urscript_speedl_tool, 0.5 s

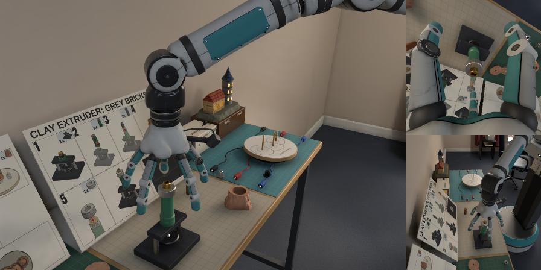R -68 416 654, 0 100 0, -89 0 -45, 158, tips 0 -90 147, 86 -28 147, 53 73 147, -53 73 147, -85 -28 147. Camera 584, 1 41 91, 100 -2 0

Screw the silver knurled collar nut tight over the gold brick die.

speedl(in_tool([-0.001, -0.001, -0.092, 0.00, 0.00, 0.00]), a=5)
rq_move(0)
set_thumb([0.000, 0.000, 0.000])
set_index([0.000, 0.000, 0.000])
set_middle([0.000, 0.000, 0.000])
set_ring([0.000, 0.000, 0.000])
set_little([0.000, 0.000, 0.000])
